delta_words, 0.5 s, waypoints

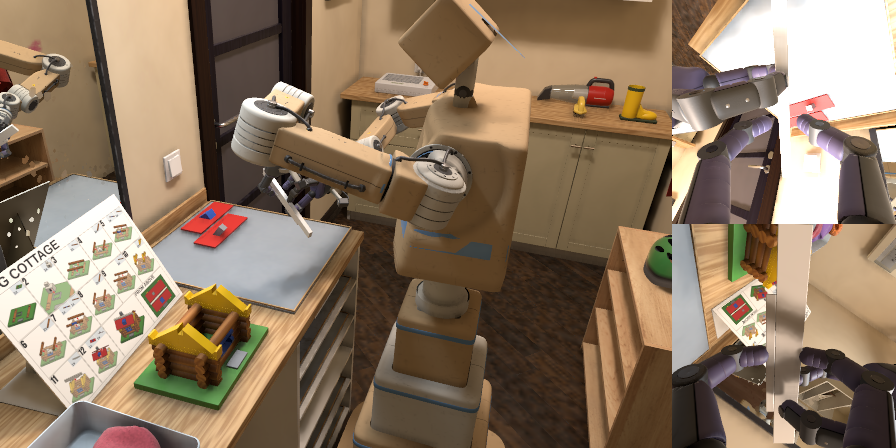R -102 603 1199, -72 26 -64, 16 -84 -52, 27, tips 0 -22 130, 0 21 131. L -122 568 1225, -15 83 53, -80 21 -56, 24, tips 0 21 146, 0 -20 146. Base. Camera 841, 1 48 88, 100 -3 0

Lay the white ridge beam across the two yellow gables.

R right 0 tipaway 0 close 15t500506498i500491496 L left 1 down 3 away 1 tipaway 0 close 1t500497500i500502500
